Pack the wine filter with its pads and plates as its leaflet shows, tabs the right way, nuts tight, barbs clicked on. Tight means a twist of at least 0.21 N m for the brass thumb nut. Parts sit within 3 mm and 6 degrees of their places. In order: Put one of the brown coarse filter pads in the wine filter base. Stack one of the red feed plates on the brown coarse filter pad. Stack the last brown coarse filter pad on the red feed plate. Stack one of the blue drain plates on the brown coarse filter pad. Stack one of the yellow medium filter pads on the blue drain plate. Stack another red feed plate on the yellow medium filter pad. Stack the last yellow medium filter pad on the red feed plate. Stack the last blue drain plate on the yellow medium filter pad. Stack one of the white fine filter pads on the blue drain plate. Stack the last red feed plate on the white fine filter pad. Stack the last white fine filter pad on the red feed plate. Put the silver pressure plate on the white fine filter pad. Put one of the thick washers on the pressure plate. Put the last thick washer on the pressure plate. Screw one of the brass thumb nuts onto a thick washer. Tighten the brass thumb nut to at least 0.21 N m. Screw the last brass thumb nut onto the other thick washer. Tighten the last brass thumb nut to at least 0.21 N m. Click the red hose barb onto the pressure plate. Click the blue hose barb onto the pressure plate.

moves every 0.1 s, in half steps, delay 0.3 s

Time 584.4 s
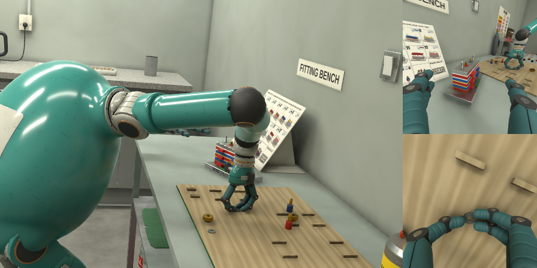C514 R543642605500600500580500560012t500483630i512513631m488513631e532550540 L510612722583509446445500416126t500575645i512426647m488426647e391583741

R500482500
R500482500
R500482500
R500486500
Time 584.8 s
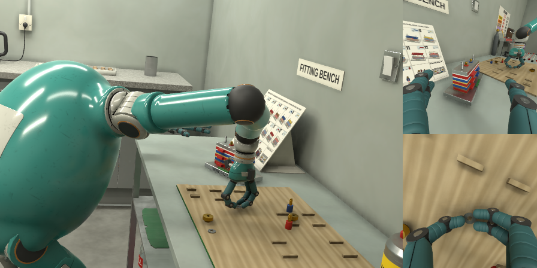C514 R543639605500600500580500560012t500483630i512513631m488513631e531549539 L510612722583509446445500416126t500575645i512426647m488426647e391583741

R500490500
hold
hold
hold
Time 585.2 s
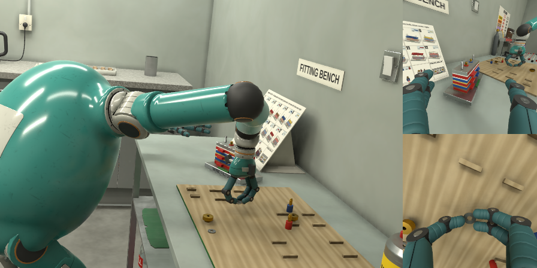C514 R543635605500600500580500560012t500483630i512513631m488513631e530547538 L510612722583509446445500416126t500575645i512426647m488426647e391583741

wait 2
R500498504
R500496511
R499492519
R499488525
R499482532
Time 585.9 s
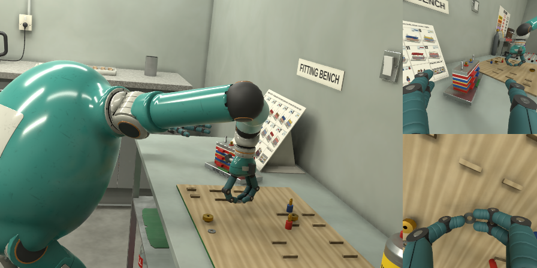C514 R543635606500600499580500560012t500483630i512513631m488513631e530547538 L510612722583509446445500416126t500575645i512426647m488426647e391583741

R497478540
R496474548
R498470555
R500468560
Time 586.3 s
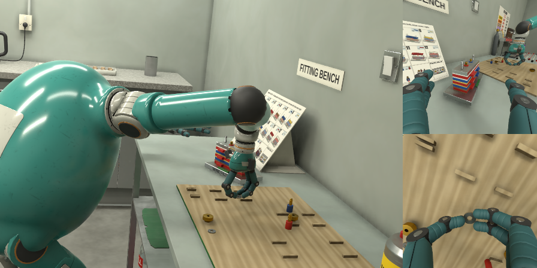C514 R543632611500600500580500560012t500483630i512513631m488513631e532550541 L510612722583509446445500416126t500575645i512426647m488426647e391583741

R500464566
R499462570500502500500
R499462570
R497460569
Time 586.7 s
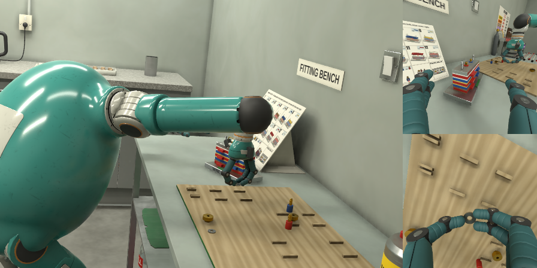C514 R543626622500600500580500560012t500483630i512513631m488513631e538557549 L510612722583509446445500416126t500575645i512426647m488426647e391583742

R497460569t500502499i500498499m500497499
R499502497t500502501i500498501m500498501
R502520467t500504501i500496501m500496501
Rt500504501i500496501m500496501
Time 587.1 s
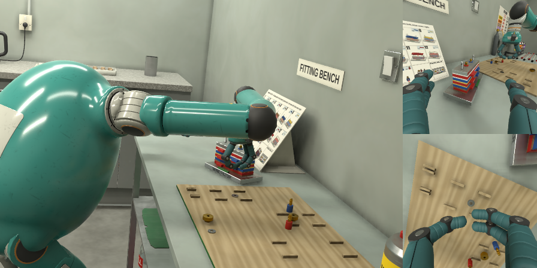C514 R542617637500600499581500559007t500486628i512511630m488510630e544563563 L510612722583509446445500416126t500575645i512426647m488426647e391583742

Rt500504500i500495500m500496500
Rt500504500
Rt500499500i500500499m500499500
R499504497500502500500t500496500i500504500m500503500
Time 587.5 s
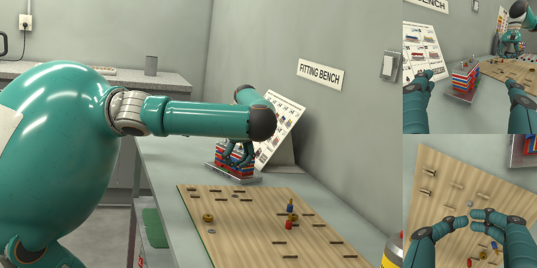C514 R542618637500600500581500559000t500490629i512507631m488507631e544564563 L510612722583509446445501416126t500575645i512426647m488426647e391583741

R500508500500504500500t500490500i500510500m500510500
R501514498500506500500t500487501i500515501m500516500
R501520496500510500500t500488501i500514500m500515500
R501528496500514500500i500509500
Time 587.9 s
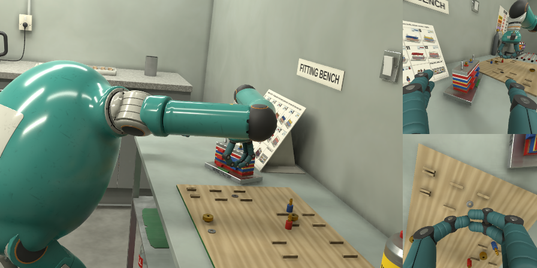C514 R542618637500600500581500559000t500491629i512506630m488505631e544564562 L510612722583509446445500416126t500575645i512426647m488426647e391583742

R503536497500516500500
R503540497500518500500t500499500
R501540496500520500500t500500499
R500538496500520500500
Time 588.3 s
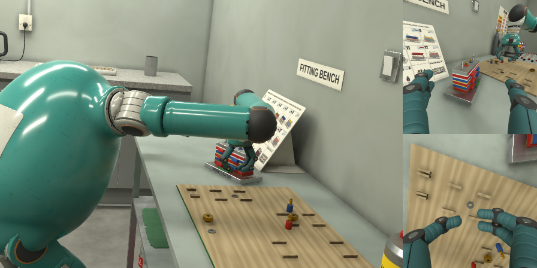C514 R542622636500600499585500553026t500477630i512521630m488521631e544565562 L510612722583509446445500416126t500575645i512426647m488426647e391583741

R501538496502520501500
R503534497502518501500
R501530496500514500500
R501522498501510498500
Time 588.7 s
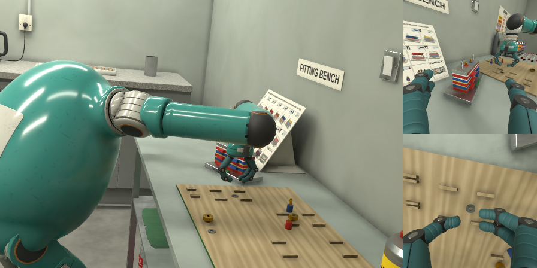C514 R543631635500600499592500540029t500476629i512522631m488523631e544568561 L510612722583509446445500416126t500575645i512426647m488426647e391583741

R501514498500506500500
R501508498500504500500
hold
hold
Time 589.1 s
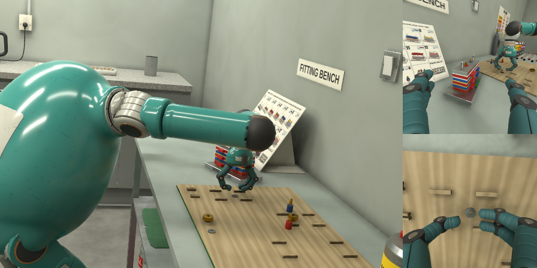C514 R543637635500600500596500529029t500476629i512522631m488523631e543570561 L510612722583509446445500416126t500575645i512426647m488426647e391583741

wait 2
R500500500
R500504500
R500510500
R502512501
R502510501
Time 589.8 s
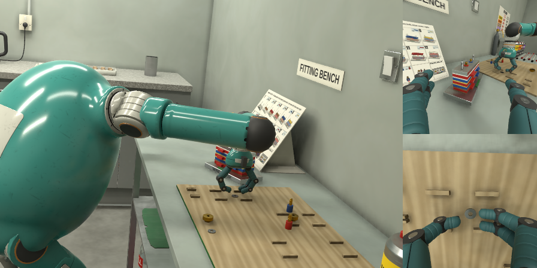C514 R543638635500600500596500528029t500476629i512522631m488523631e543571560 L510612722583509446445500416126t500575645i512426647m488426647e391583741

R502508501
R502508501
R500506500
R500504500
